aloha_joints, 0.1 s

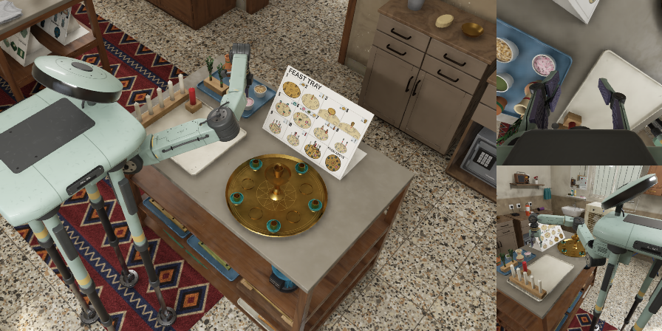R joints 46 109 -89 85 -71 93 -80, 784 -18 934, -1 0 -100, -87 -49 1, 67. Torso joints 618. Base. Camera -315 -1086 2377, 46 43 -78, 69 -73 1
[0.803, 1.896, -1.551, 1.481, -1.242, 1.625, -1.397, 0.56, 0.618, 0.000, 0.000, 0.000]

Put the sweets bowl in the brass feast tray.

[0.659, 1.855, -1.602, 1.300, -1.289, 1.615, -1.468, 0.56, 0.618, 0.000, 0.000, 0.000]
